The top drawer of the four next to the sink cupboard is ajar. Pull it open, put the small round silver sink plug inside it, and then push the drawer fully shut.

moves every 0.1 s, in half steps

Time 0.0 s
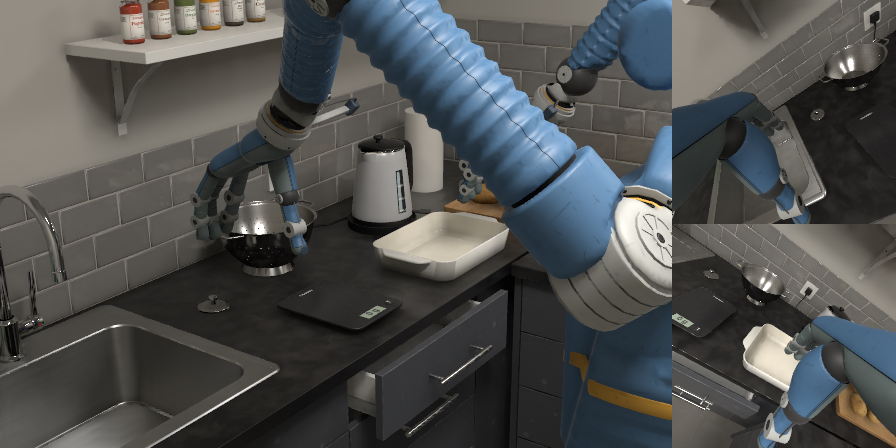C519 R589660738500600500422500563153t526483696i537667699m507668700r478668694e672511673 L464642647500600500578500437154t526517696i537333698m507332700r478331694e505522528

R501496496t500501500i500499500m500499500r500499500 L501498496t500499500i500501500m500501500r500501500
R499508484504500505500t500509502i500491501m500491500r500491500 L497502508502500501500t500491502i500509501m500509500r500509500
R496526466510500513500t500511502i500487501m500488500r500488500 L488512526502502501500t500489502i500513501m500512500r500512500
R493550444517500521500t500516501i500486501m500488500r500488500 L478524548503504502500t500484501i500514501m500512500r500512500
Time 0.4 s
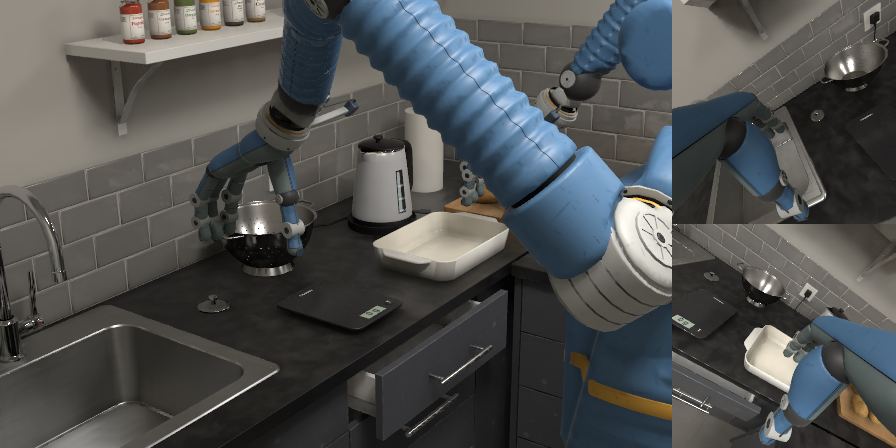C519 R588662736496600503422496563138t527492698i537656700m507658700r478658694e673512674 L463643649500600500578500437139t527508698i537345700m507342700r478342694e505523529

R490570424524500528500t500512500i500488500m500488500r500488500 L467534568505506504500t500488500i500512500m500512500r500512500
R489582413527498534500t500509499i500488500m500488500r500488500 L459540582506506505500t500490500i500511500m500512500r500512500
R487586406527498536500t500511500i500489500m500488500r500488500 L455544591507506508500t500489500i500511500m500512500r500512500
R488584407526498535500t500512500i500488500m500488500r500488500 L456544590508506509500t500488500i500512500m500512500r500512500
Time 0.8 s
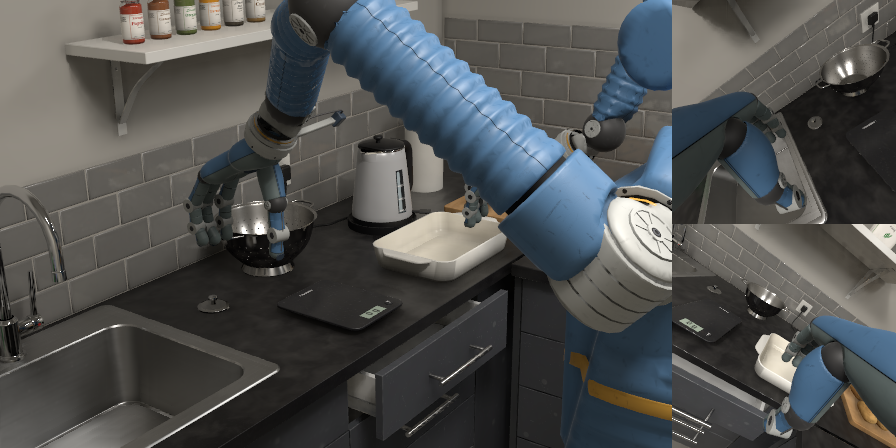C519 R585675724479596518425472560109t527507698i537641700m507643700r478644694e672519683 L457650662498600501576502435109t527493698i537359700m507357700r478356694e501532539

R489578416521498532500t500512500i500489500m500488500r500488500 L459540585508506509500t500490500i500511500m500512500r500512500
R492572423519498528500t500510500i500489500m500488500r500488500 L463536577509506507500t500491500i500511500m500512500r500512500e492570572
R491564430516498525500t500510500i500488500m500488500r500488500e504664609 L466530567509504507500t500491500i500512500m500512500r500512500
R491556437514498524500t500510500i500488500m500488500r500488500e527672599 L470526558509504507500t500491500i500512500m500512500r500512500
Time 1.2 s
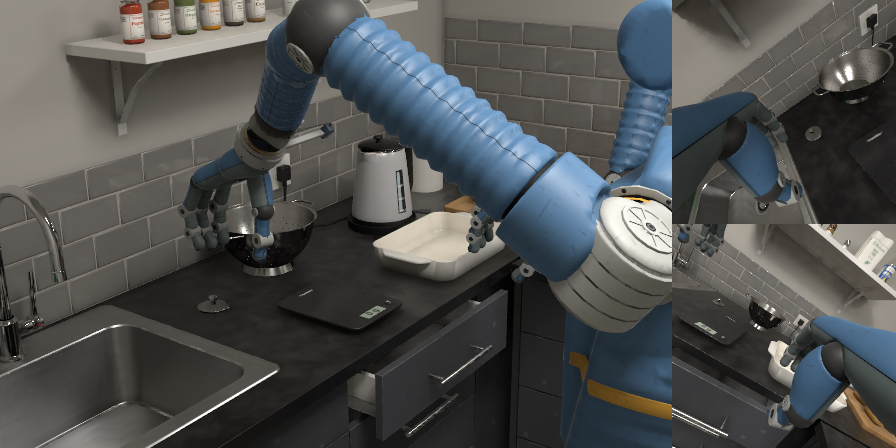C519 R583685714465589529430455555081t527520698i537626700m507628700r478628694e670541702 L451656674496600504574505432082t527481698i537374700m507372700r478372694e499542549

R492550445513498523500t500509500i500488500m500488500r500488500e548676585 L475524552508504506500t500491500i500512500m500512500r500512500
R494546452512498520500t500509500i500495500m500489500r500490500e556676568 L478522548508504506500t500491500i500505500m500511500r500510500
R496546454512498520500t500509500i500495500m500495500r500495500e546668556 L478522548t500491500i500505500m500505500r500505500
R496544456512498520500t500499500m500499500r500497500e520654543 L477520546506504505500t500500499m500501500r500503500
